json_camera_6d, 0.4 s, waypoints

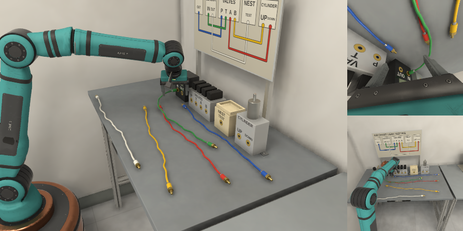R 7 -105 1280, 5 62 78, -100 2 5, 94. Camera 558, -4 -89 -45
{"arm": {"position": [0.007, -0.105, 1.280], "rotation": [-0.009, 0.785, -0.620, -0.999, 0.025, 0.046], "gripper": 0.094}}

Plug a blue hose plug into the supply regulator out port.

{"arm": {"position": [0.015, -0.074, 1.251], "rotation": [0.369, 0.743, -0.558, -0.919, 0.204, -0.337], "gripper": 0.094}}
